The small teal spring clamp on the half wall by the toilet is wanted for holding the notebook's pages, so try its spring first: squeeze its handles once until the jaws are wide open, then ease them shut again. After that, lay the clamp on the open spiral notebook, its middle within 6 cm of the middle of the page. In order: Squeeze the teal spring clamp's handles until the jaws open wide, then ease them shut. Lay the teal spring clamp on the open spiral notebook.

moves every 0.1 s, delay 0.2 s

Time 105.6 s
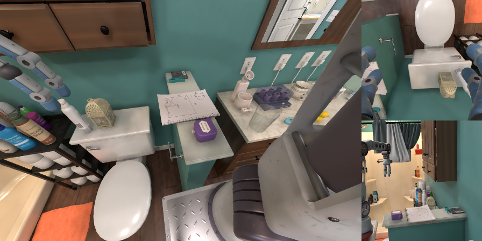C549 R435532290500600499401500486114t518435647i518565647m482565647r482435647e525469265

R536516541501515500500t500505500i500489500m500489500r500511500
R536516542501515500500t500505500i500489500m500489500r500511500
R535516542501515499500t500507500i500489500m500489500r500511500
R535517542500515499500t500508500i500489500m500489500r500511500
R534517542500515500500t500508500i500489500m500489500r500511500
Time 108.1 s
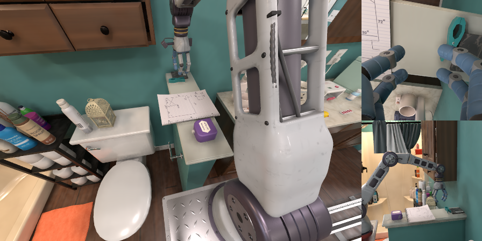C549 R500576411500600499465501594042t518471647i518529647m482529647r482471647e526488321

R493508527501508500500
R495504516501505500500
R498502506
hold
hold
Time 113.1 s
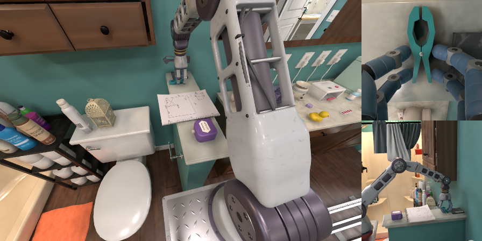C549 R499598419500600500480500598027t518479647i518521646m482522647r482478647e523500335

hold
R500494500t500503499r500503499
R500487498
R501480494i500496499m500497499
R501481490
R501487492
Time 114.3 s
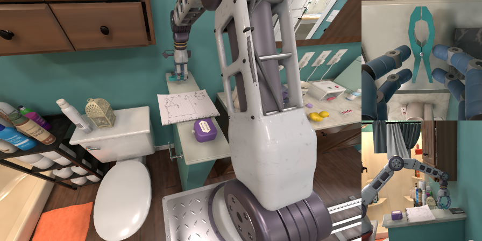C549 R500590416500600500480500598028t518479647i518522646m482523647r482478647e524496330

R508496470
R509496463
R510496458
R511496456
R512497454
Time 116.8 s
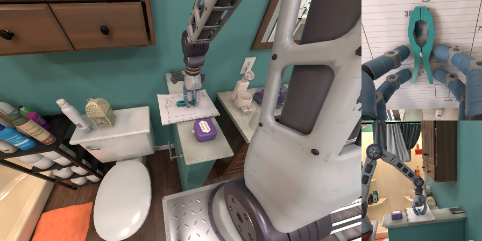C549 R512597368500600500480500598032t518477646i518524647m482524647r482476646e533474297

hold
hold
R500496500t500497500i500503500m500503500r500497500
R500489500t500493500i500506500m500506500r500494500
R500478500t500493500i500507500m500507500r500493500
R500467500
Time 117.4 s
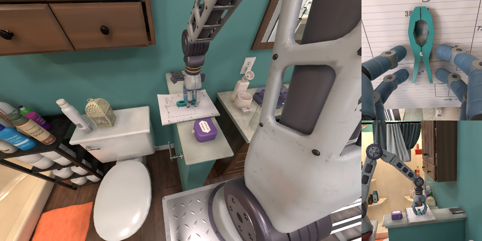C549 R512596368500600500480500598040t518472646i518528647m482528647r482472647e533474297

R500457500
R500450500
R500452500
R500461500
R500476501
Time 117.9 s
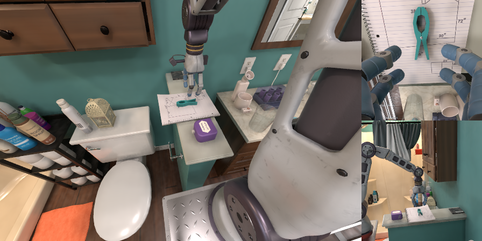C549 R512575368500600500480499598051t518466646i518534647m482534647r482466646e536471287

R500489501
hold
hold
hold
hold
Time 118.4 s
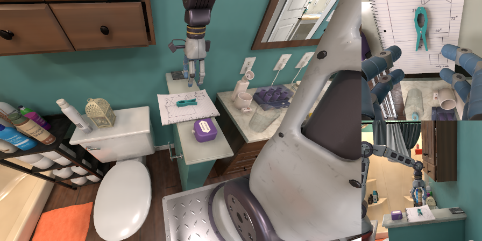C549 R512567368500600500480500598052t518466646i518534647m482534647r482466646e537470283

hold
hold
hold
hold
hold
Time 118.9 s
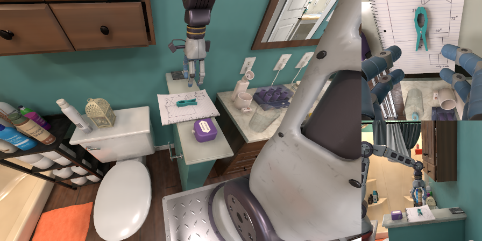C549 R512567368500600500480500598052t518466646i518534647m482534647r482466646e537470283

done
